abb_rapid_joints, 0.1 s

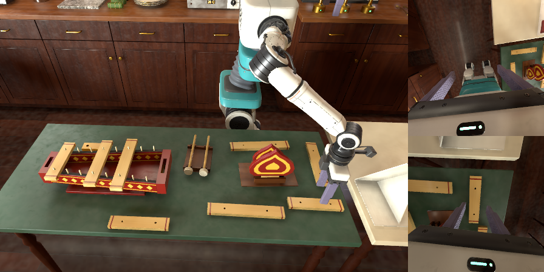R joints 52 111 -85 91 -76 59 -16, 213 -657 89, 0 0 -100, -11 -99 0, 62. L joints 123 9 -69 89 -55 112 -86, 305 -5 481, 0 0 -100, 0 -100 0, 128. Torso joints 375. Base. Camera -164 -1249 871, -3 74 -68, 100 5 0
T_ROB_R: MoveAbsJ [51.9,110.6,-85.0,91.2,-76.4,59.1,-16.3], vmax, fine, tool0;
T_ROB_R: g_MoveTo 62.5;
T_ROB_L: MoveAbsJ [122.9,8.6,-69.3,88.8,-55.1,112.5,-86.4], vmax, fine, tool0;
T_ROB_L: g_MoveTo 128.0;
Set_torso [375.5];
Set_base [0.0,0.0,0.0];

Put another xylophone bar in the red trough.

T_ROB_R: MoveAbsJ [51.7,110.7,-86.5,92.1,-76.5,57.2,-20.9], vmax, fine, tool0;
Set_base [-0.2,0.0,0.0];
